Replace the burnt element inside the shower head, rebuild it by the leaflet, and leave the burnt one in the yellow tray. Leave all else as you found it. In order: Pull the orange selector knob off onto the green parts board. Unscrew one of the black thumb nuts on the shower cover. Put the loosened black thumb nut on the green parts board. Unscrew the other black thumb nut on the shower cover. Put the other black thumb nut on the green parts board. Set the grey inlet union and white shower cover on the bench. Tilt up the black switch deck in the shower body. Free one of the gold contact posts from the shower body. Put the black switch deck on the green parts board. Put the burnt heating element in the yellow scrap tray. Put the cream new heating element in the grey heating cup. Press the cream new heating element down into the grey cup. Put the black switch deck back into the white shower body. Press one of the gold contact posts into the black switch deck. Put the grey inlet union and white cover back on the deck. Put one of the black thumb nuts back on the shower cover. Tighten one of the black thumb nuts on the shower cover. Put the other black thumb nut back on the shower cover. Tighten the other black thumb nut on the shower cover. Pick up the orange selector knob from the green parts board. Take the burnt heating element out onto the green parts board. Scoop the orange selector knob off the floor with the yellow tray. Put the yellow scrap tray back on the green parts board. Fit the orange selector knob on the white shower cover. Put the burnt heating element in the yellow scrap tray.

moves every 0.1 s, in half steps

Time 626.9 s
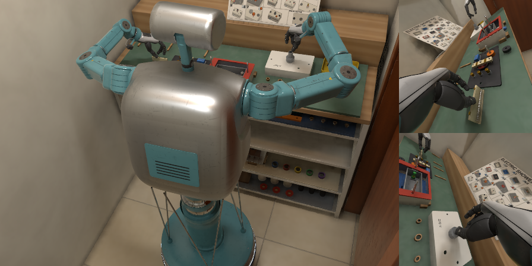C548 R574755590498600506461494592021t523542624i521597625m504561625e597723496 L422781633513599505406514468011t521462625i522424626m504448622e367733560

R420502500495490498500 Lm500497503
R421500502495490498500 Lm500497503
R423500501495490498500 Lm500498502
R434502500495492498500
R450502497495494498500
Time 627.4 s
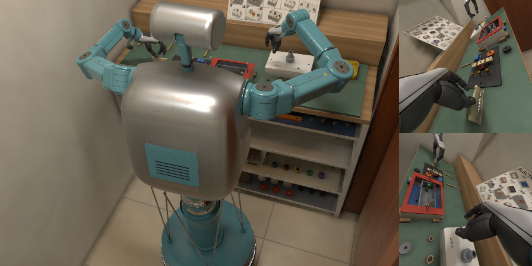C548 R555756589500600501453499588021t523542624i521597625m504561625e594723503 L422781633513599505406514468013t521462625i522424626m504444625e367733560

R472500498497496499500
hold
hold
hold
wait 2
L502502499504500503500
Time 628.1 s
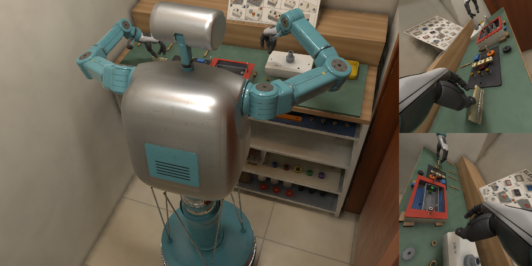C548 R551756589500600500451500587021t523542624i521597625m504561625e593723505 L422781633513599505406514468013t521462625i522424626m504444625e367733560

L502506499505500506500
L502510499506500508500
L500510500508500507500
L502512499508500507500
L502512499508500507500
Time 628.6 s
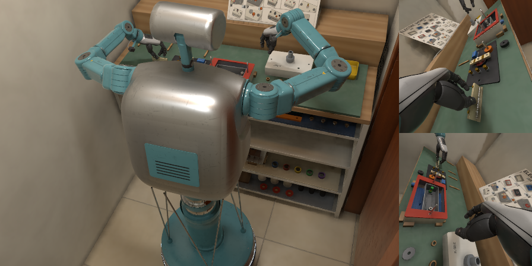C548 R551756589500600500451500587021t523542624i521597625m504561625e593723505 L422783633507599511406510469013t521462625i522424626m504444625e366733559

L500512500
L498510501
L498512501
L500510500
L500508500
